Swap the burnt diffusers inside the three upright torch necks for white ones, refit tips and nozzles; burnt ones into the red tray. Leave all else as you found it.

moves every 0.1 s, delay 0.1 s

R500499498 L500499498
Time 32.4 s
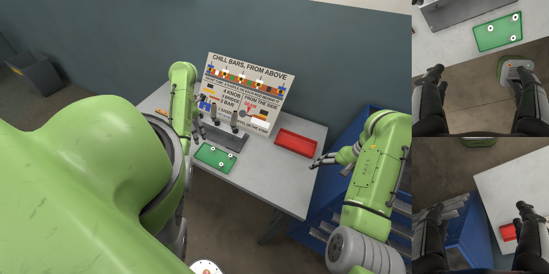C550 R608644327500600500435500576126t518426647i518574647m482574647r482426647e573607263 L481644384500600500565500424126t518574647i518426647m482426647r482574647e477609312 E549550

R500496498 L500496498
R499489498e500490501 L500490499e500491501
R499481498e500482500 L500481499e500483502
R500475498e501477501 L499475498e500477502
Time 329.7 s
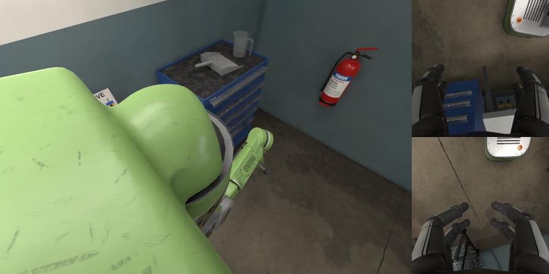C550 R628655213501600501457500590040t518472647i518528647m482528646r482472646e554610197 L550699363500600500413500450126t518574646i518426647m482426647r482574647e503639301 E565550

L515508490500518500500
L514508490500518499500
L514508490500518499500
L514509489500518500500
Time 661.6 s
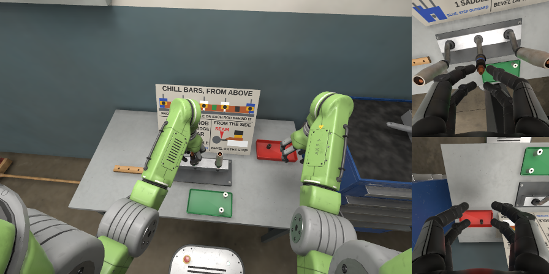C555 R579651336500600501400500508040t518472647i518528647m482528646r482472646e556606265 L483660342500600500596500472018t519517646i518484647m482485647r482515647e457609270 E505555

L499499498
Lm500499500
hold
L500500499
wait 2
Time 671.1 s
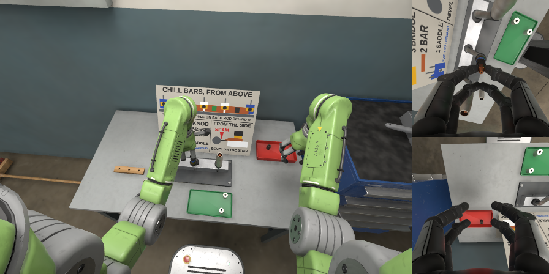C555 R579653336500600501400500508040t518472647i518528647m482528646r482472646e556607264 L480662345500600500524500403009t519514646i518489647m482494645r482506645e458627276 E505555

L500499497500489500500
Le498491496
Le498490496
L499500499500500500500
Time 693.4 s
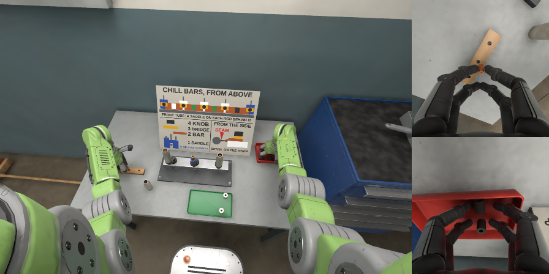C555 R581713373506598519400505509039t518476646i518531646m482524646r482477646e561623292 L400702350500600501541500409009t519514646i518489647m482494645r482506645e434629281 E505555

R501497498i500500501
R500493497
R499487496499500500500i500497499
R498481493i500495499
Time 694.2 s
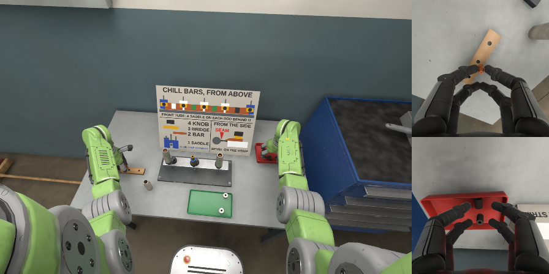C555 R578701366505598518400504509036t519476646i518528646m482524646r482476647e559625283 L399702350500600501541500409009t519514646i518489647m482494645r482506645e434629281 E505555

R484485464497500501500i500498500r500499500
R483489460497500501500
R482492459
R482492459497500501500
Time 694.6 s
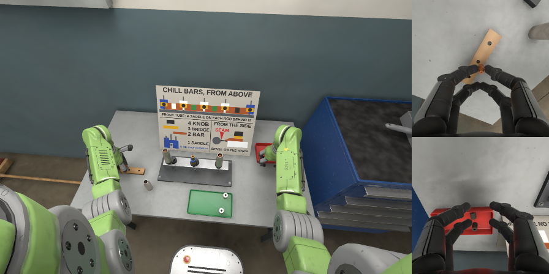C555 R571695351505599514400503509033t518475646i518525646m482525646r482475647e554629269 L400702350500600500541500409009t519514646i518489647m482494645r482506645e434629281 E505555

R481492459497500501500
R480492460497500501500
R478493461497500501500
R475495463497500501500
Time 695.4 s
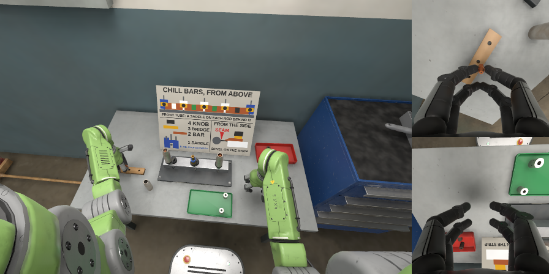C555 R549690320503600508400502509034t518475646i518525646m482525647r482475647e549630240 L400702351500600501541500409009t519514646i518489647m482494645r482506645e434629282 E505555

R459505478498500502500t500499500i500501500
R459506478497500502500e504498492
R461506480497500502500
R463507483498500502500
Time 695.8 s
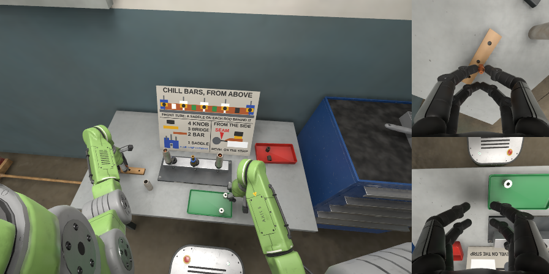C555 R532693311502600505400502509035t518474646i518526646m482526647r482475647e550631235 L400702351500600501541500409009t519514646i518489647m482494645r482506645e434630282 E505555

R464510486498500502500
R470514491 Li501513494
R479519497498500501500
R489520500
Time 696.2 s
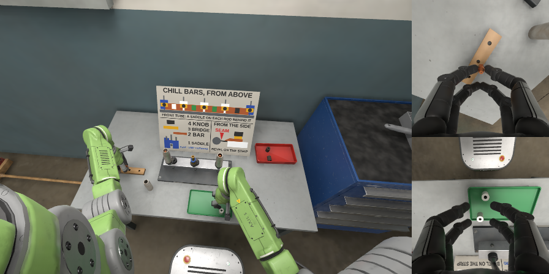C555 R518698307501600502400501509035t518474646i518526646m482526647r482474647e551632236 L400702351500600501541500409009t519514646i518489647m482494645r482506645e434629282 E505555

R496518502499500502500
R500513501
R501508501
R501504500
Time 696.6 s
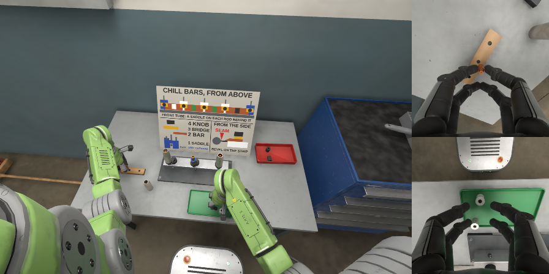C555 R516705307500600500400500509035t518474646i518526646m482526647r482474647e550634239 L400702350500600501541500409009t519514646i518489647m482494645r482506645e434629282 E505555

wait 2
R501500499
hold
R501501499
R501503499
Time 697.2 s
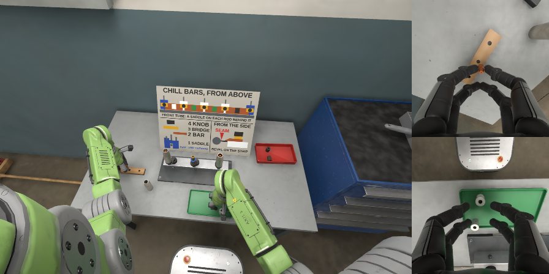C555 R516706308500600501400500509035t518474646i518526646m482526647r482474647e550635239 L400702351500600501541500409009t519514646i518489647m482494645r482506645e434629282 E505555

R500505499i500499500
R500505499
R501505499
R501505499
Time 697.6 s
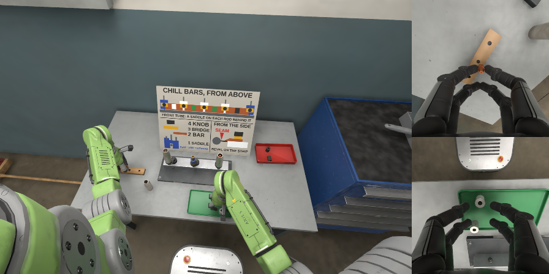C555 R516708308500600500400500509035t518474646i518525646m482526647r482474647e549635239 L400702351500600501541500409009t519514646i518489647m482494645r482506645e434629282 E505555

R500505499500499500500t500501500m500499500r500501500
R500505499t500503500i500495499m500495499r500505499
R500505499t500501500i500500501m500499500r500501500
R501505499i500501500
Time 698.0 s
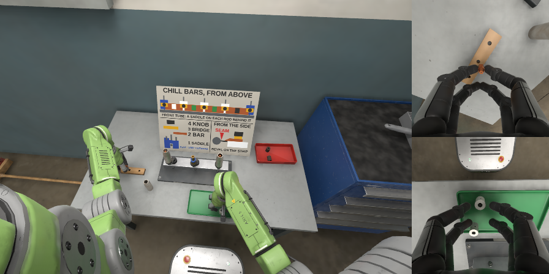C555 R516710308500600500400500508031t518476646i518523646m482523646r482477646e549635240 L400702351500600501541500409009t519514646i518489647m482494645r482506645e434629282 E505555

R501505499
R501505499i500501500
R501506499r500499500
R500505499
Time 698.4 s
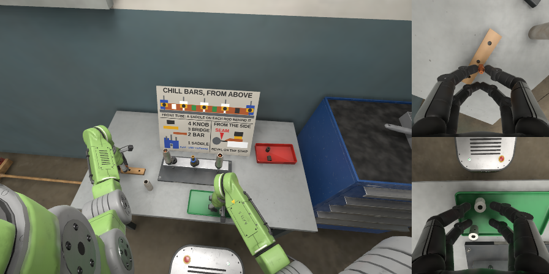C555 R516713308500600500400500508033t518476646i518525647m482524646r482476646e549636240 L400702351500600501541500409009t519514646i518489647m482494645r482506645e434629282 E505555

R500502499
hold
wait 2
R501498499t500502500i500497500m500498500r500503500 Li501513495
Ri500496499m500497499r500504499 Li501513495
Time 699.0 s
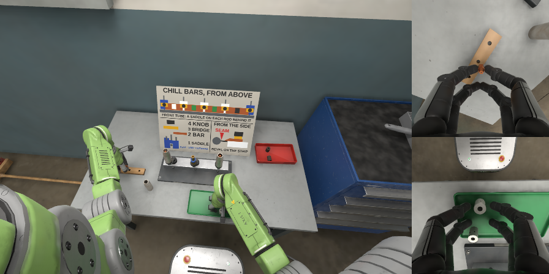C555 R516714308500600500400500508033t518476646i518525647m482524646r482475647e549636240 L400702351500600501541500409009t519514646i518489647m482494645r482506645e434629282 E505555

R500498499t500506498i500490497m500490497r500510497 Li501513495
Rt500501500i500499500m500499500r500501500 Li501513494
Rt500505499i500493499m500494499r500506499
Rt500499502i500503502m500503502r500497502
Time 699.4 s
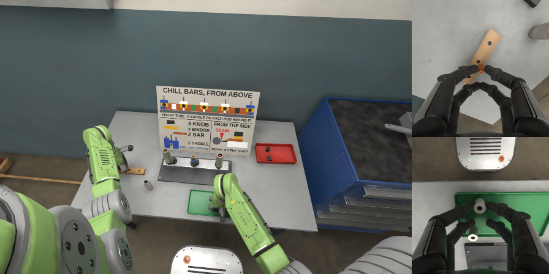C555 R515713308500600500400500508023t518479646i518519645m482519645r482481645e549636240 L400702351500600501541500409009t519513646i518489647m482494645r482506645e434629282 E505555

Rt500502500i500497500m500497500r500503500
Rt500500501i500500501m500501501r500500501
Rt500505500i500496500m500496500r500504500 Li501513495
Ri500496501m500497501 Li501513495
Rt500505500i500496500m500496500r500504500 Li501513495
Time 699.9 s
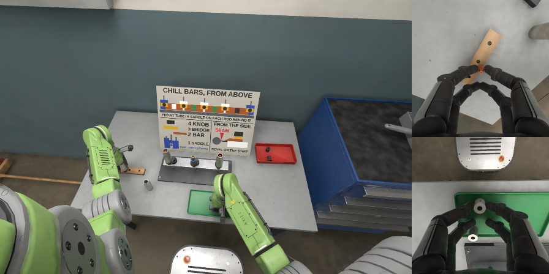C555 R515713308500600500400500508018t518483647i518517647m482517646r482484646e549636240 L400702351500600501541500409009t519513646i518489647m482494645r482506645e434629282 E505555

Rt500499500i500501500m500496501r500504501 Li501513494
Ri500501499m500495500r500504500
R501500500m500495500r500505500
Rm500494500r500505500 Li501513495
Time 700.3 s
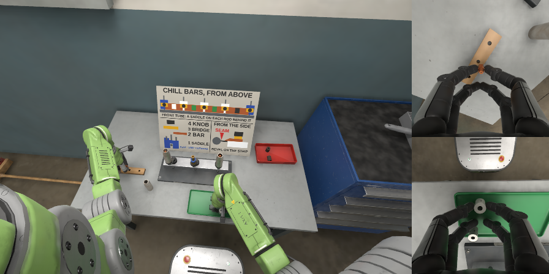C555 R515713308500600500400500508019t518482647i518517647m482512647r482488647e549636240 L400702351500600501541500409009t519513646i518489647m482494645r482506645e434629282 E505555

Rm500495500r500505500 Li501513495
Rm500495500r500505500 Li501513495
Rt500505499i500495499m500495498r500505498 Li501513494
Rt500510497i500487496m500488494r500512494 Li501513494
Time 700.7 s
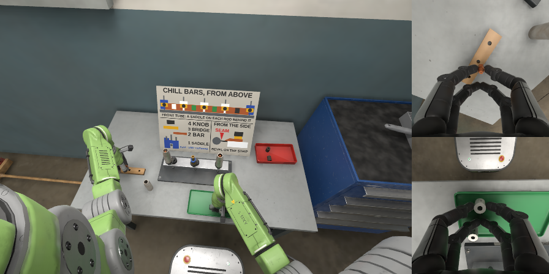C555 R516713308500600500400500508019t518482647i518517646m482507647r482493647e549636240 L400702351500600501541500409009t519513646i518488647m482494645r482506645e434629282 E505555

Rt500501500i500499500m500498499r500502499 Li501513494
Rt500505498i500493497m500491496r500508496 Li501513495
Rt500510496i500486494m500484492r500515493 Li501513495
Rt500514494i500481492m500479489r500520490 Li501513495
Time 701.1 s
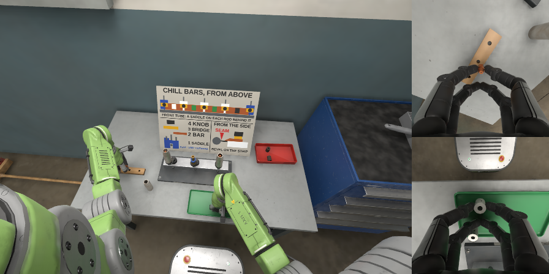C555 R516713308500600500400500508015t518484647i518515646m482506646r482494646e549636240 L400702351500600501541500409009t519513646i518489647m482494645r482506645e434629282 E505555

Li501513495
Rr500520490 Li501513494
Li501513494
Li501513494
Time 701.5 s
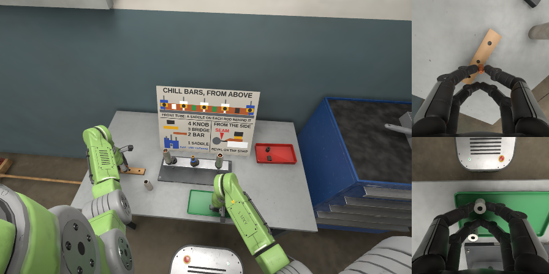C555 R516713308500600500400500508013t518485646i518515646m482505646r482495646e549636240 L400702351500600501541500409009t519513646i518488647m482494645r482506645e434629282 E505555

R501499499 Li501513495
R501496499 Li501513495
R500492499 Li501513495
R499489500 Li501513495
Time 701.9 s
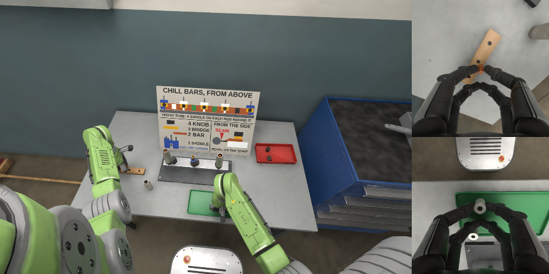C555 R516712308500600500400500508013t518485646i518515646m482505646r482495646e549636240 L400702351500600501541500409009t519513646i518488647m482494645r482506645e434629282 E505555

R499487500 Li501513495
R497483502 Li501513494
R494481505 Li501513494
R490480507 Li501513494
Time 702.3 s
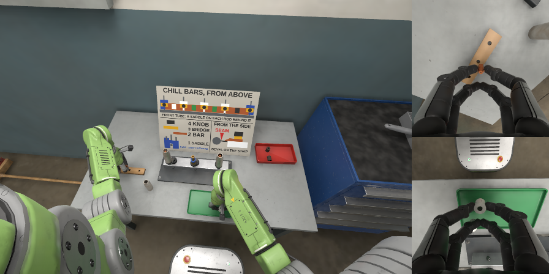C555 R514706309500600501400500508013t518485646i518515646m482505646r482495646e549635240 L400702351500600501541500409009t519513646i518488647m482494645r482506645e434629282 E505555

R488479508 Li501513495
R487478508 Li501513495
R486478508 Li501513495
R484476510 Li501513495
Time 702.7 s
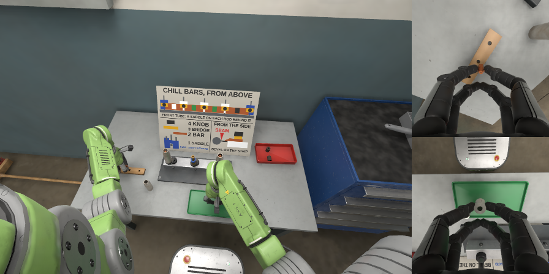C555 R509697312500600501400500508013t518485646i518515646m482505646r482495646e547633244 L400702351500600501541500409009t519513646i518488647m482494645r482506645e434629282 E505555

R484475511 Li501513495
R484474512 Li501513494
R484473513 Li501513494
R484471514 Li501513494
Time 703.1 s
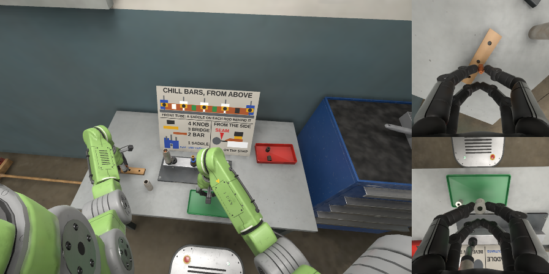C555 R501686318500600501400500508013t518485646i518515646m482505646r482495646e542630251 L400702351500600501541500409009t519513646i518488647m482494645r482506645e434629282 E505555

R484471514 Li501513495
R485472513 Li501513495
R486472514 Li501513495
R487472515 Li501513495
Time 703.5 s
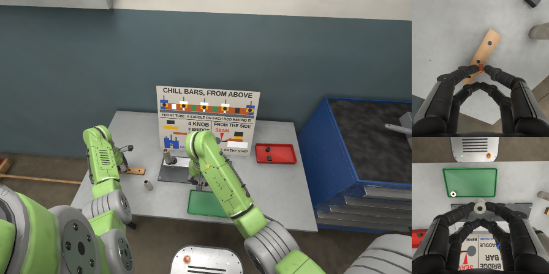C555 R494674324500600500400500508013t518485646i518515646m482505646r482495646e536625260 L400702350500600501541500409009t519513646i518488647m482494645r482506645e434629281 E505555

R487473516 Li501513495
R489474517 Li501513495
R491475518 Li501513494
R493478520e489480520 Li501513494e500501501
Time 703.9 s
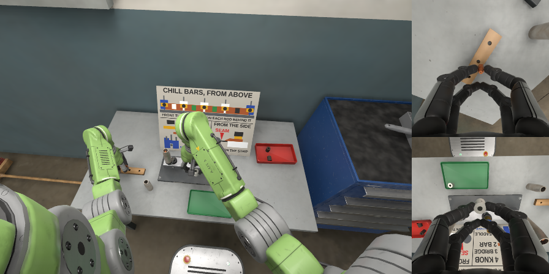C555 R489662332500600500400500508013t518485646i518515646m482505646r482495646e531619268 L400702350500600501541500409009t519513646i518488647m482494645r482506645e434629281 E505555

R495482521e490481519 Li501513494e500502501
R496486521 Li501513495
R498491521 Li501513495
R500498520 Li501513495
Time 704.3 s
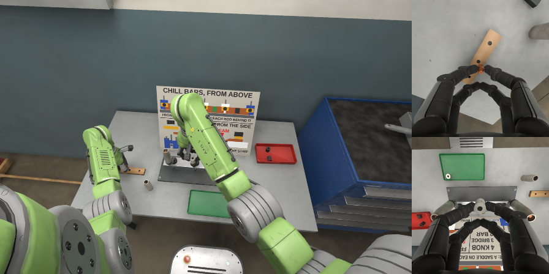C555 R486655342500600500400500508013t518485646i518515646m482505646r482495646e526611277 L400702350500600501541501409009t519513646i518488647m482494645r482506645e434630281 E505555

R501504518 Li501513495
R502509512 Li501513495
R502511507 Li501513495
R501510503 Li501513494
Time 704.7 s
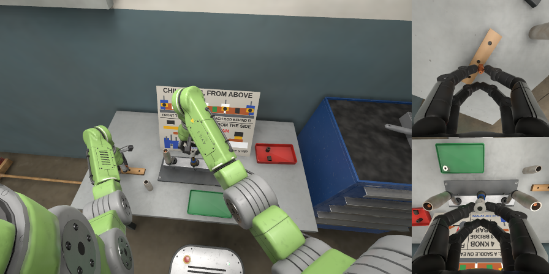C555 R486658349500600500400500508013t518485646i518515646m482505646r482495646e524610283 L400703350500600501541500409009t519513646i518488647m482494645r482506645e435630281 E505555

R501508500 Li501513494
R501505499 Li501513495
Li501513495
Li501513495
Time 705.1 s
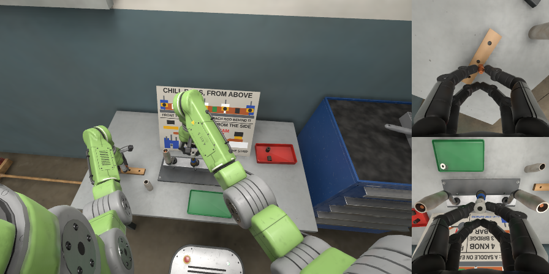C555 R486661350500600500400500508013t518485646i518515646m482505646r482495646e524611284 L400703350500600501541500409009t519513646i518488647m482494645r482506645e435630281 E505555

Li501513495
Li502513495
Li502513495
Li502513494
R501500499 Li502513494
R500501499 Li502513495
R499502499 Li502513495
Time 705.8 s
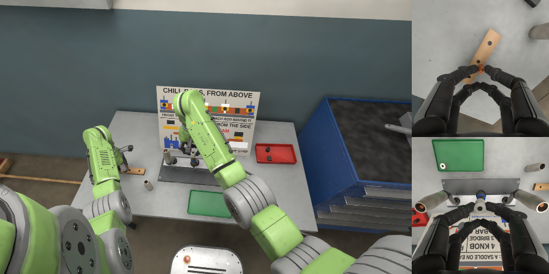C555 R486661350500600500400500508013t518485646i518515646m482505646r482495646e524612284 L400703350500600501541500409009t519513646i518488647m482494645r482506645e434630281 E505555

R499502499 Li502513495
R499502499 Li502513495
R500502499 Li502513495
R501502499 Li502513495
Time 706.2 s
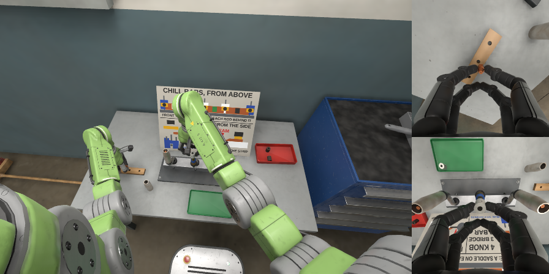C555 R485663350500600500400500508013t518485646i518515646m482505646r482495646e524612284 L400703350500600501541500409009t519513646i518488647m482494645r482506645e435630281 E505555

R501502499 Li502513494
Li502513494
R501501498 Li502513495
R501502499 Li502513495
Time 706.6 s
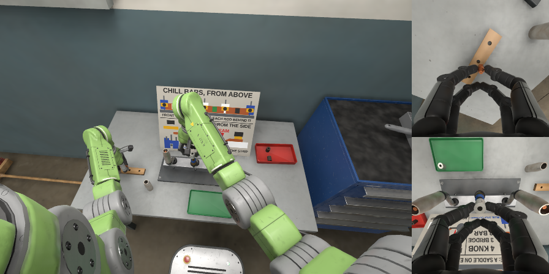C555 R485664350500600500400500508013t518485646i518515646m482505646r482495646e524612284 L400703350500600501541500409009t519513646i518488647m482494645r482506645e434630281 E505555

R501503499 Li502513495
R502503499 Li502513495
R501499499 Li502513495
Li502513495
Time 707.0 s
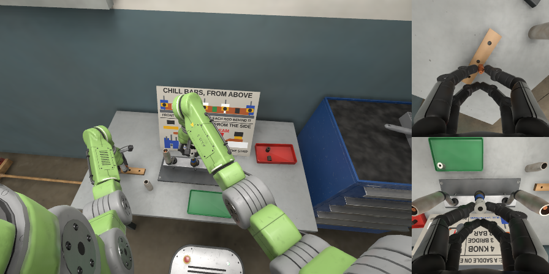C555 R485664350500600500400500508013t518486646i518515646m482505646r482495646e524613284 L400703350500600501541501409009t519513646i518488647m482494645r482506645e434630281 E505555

Li502513494
Li502513494
Li502513495
Li502513495
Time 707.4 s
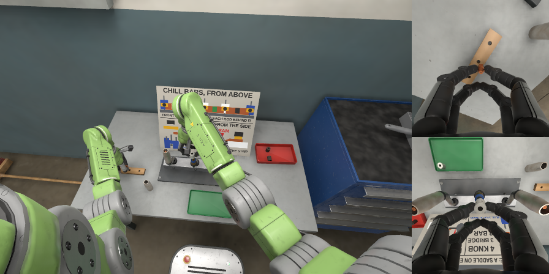C555 R485664350500600500400500508013t518486646i518515646m482505646r482495646e524613284 L400703350500600501541500409009t519513646i518488647m482494645r482506645e434630281 E505555

Li502513495
R502499499 Li502513495
R503498499 Li502513495
R503499498 Li502513495
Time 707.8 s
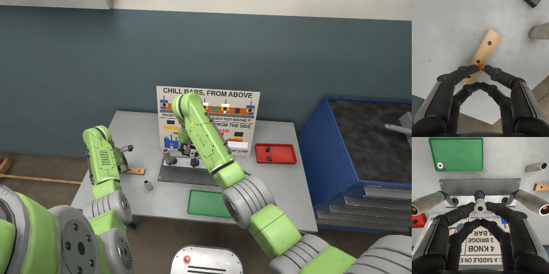C555 R485664350500600500400500508013t518486646i518515646m482505646r482495646e524613284 L400703350500600501541500409009t519513646i518488647m482494645r482506645e435630281 E505555

Li502513494
Li502513494
R501500499 Li502513494
R501501499 Li502513495
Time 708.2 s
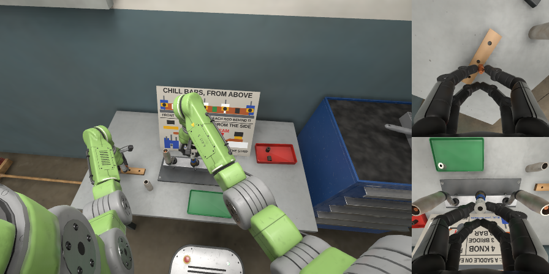C555 R486664350500600500400500508013t518486646i518515646m482505646r482495646e524613284 L400703350500600501541500409009t519513646i518488647m482494645r482506645e434630281 E505555

R501501499 Li502513495
R501501499 Li502513495
R502501499 Li502513495
R502501499 Li502513495
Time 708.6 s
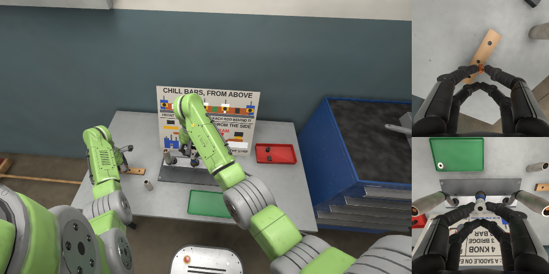C555 R486665350500600500400500508013t518486646i518515646m482505646r482495646e524613284 L400703350500600501541500409009t519513646i518488647m482494645r482506645e435630281 E505555

R501502499 Li502513495
R501502499 Li502513495
R501502498 Li502513495
R501502498 Li502513494
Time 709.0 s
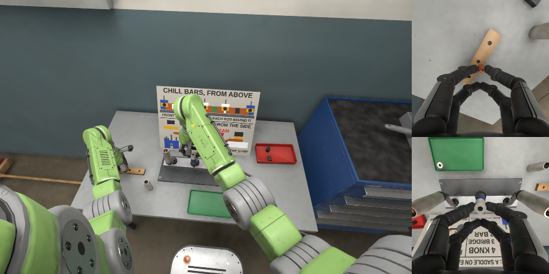C555 R486666350500600500400500508013t518486646i518515646m482505646r482495646e524614284 L400703350500600501541500409009t519513646i518488647m482494645r482506645e435630281 E505555

R501503498 Li502513494
R502502499 Li502513495
R502502499 Li502513495
R501502499 Li502513495
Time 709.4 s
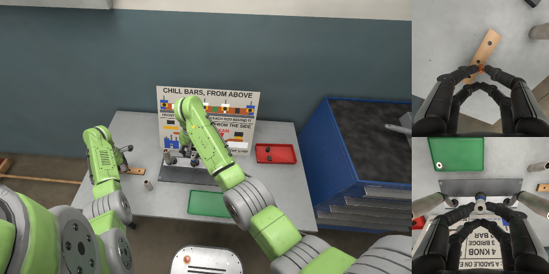C555 R486667350500600500400500508013t518486646i518515646m482505646r482495646e524614283 L400703350500600501541500409009t519513646i518488647m482494645r482506645e435630281 E505555

R501502498 Li502513495
R501502498 Li502513495
R501502499 Li502513495
R501503499 Li502513494
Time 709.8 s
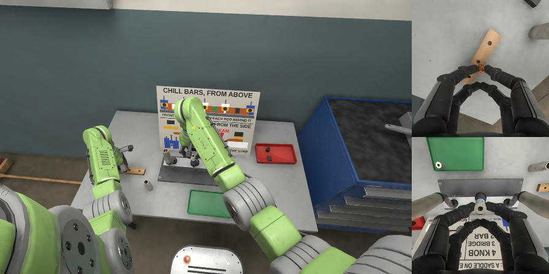C555 R486668350500600500400500508013t518486646i518515646m482505646r482495646e524615283 L400703350500600501541500409009t519513646i518488647m482494645r482506645e435630281 E505555

R501503499 Li502513494
R501502499 Li502513495
R501502499 Li502513495
R501502499 Li502513495
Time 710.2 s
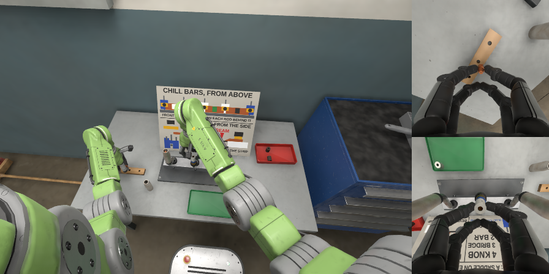C555 R486670350500600500400500508013t518486646i518515646m482505646r482495646e524615283 L400703350500600501541500409009t519513646i518488647m482494645r482506645e435630281 E505555

R501502498 Li502513495
R501503498 Li502513495
R501499499 Li502513495
Li502513494
Li502513494
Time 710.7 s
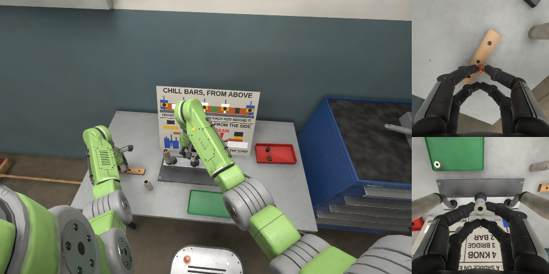C555 R486670350500600500400500508013t518486646i518515646m482505646r482495646e524615284 L400703350500600501541500409009t519513646i518488647m482494645r482506645e434630281 E505555

Li502513495
Li502513495
Li502513495
Rt500507498i500489496m500489495r500511495 Li502513495
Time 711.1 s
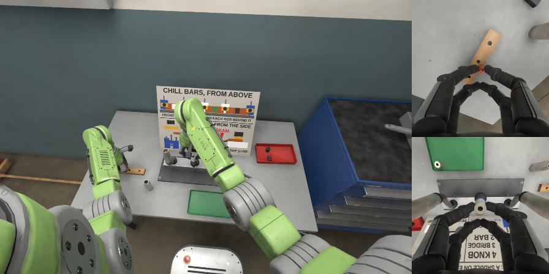C555 R486670350500600500400500508013t518486646i518515646m482505646r482495646e524615283 L400703350500600501541500409009t519513646i518488647m482494645r482506645e435630281 E505555

Rt500501500i500499500m500499500r500501500 Li502513495
Rt500499500i500501500m500501500r500499500 Li502513495
Rt500499500i500501500m500501500r500499500 Li502513494
Rt500498499i500502499m500501499r500498499 Li502513494
Rt500498499i500502499m500502499r500498499 Li502513495
Rt500492500i500509500m500511500r500489500 Li502513495
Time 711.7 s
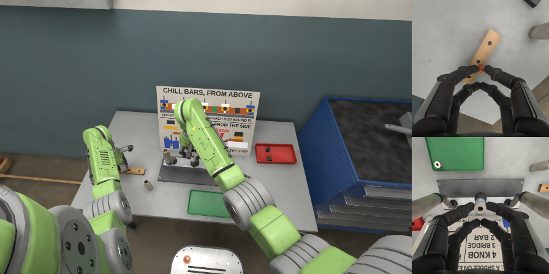C555 R486670350500600500400500508019t518483646i518518646m482507646r482492646e524615283 L400703350500600501541500409009t519513646i518488647m482494645r482506645e434630281 E505555

Rt500491500i500510501m500517500r500484500 Li502513495
Rt500494500i500507501 Li502513495
Rt500499500i500502500m500509500r500491500 Li502513495
Ri500499500 Li502513495
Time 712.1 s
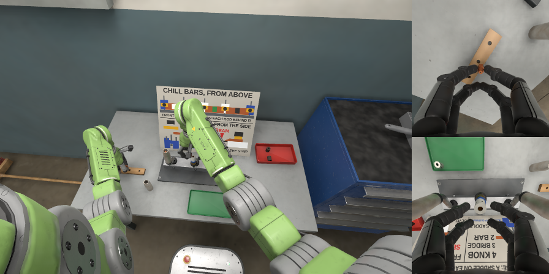C555 R486670350500600500400500508036t518474646i518526646m482523646r482478646e524615283 L400703350500600501541500409009t519513646i518488647m482494645r482506645e434630281 E505555

Li502513494
Li502513494
Li502513495
Li502513495
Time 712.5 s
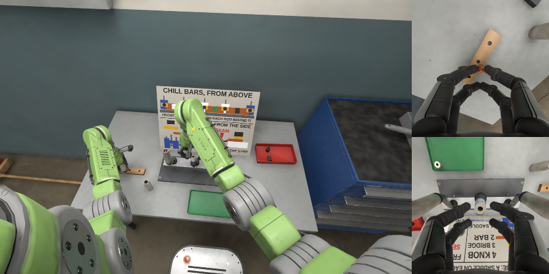C555 R486670350500600500400500508034t518475646i518525646m482525646r482475646e524615283 L400703350500600501541500409009t519513646i518488647m482494645r482506645e434630281 E505555

Li502513495
Li502513495
R501497498 Li502513495
R501492498 Li502513495
R501486499 Li502513494
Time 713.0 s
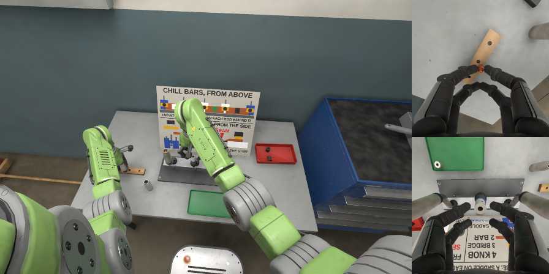C555 R486669350500600500400500508034t518475646i518525646m482525646r482475646e524615283 L400703350500600501541500409009t519513646i518488647m482494645r482506645e434630281 E505555

R502481499 Li502513494
R503475499 L501497499i502513495
R505471499 L501493499i502513495
R510469498 L501488498i502513495
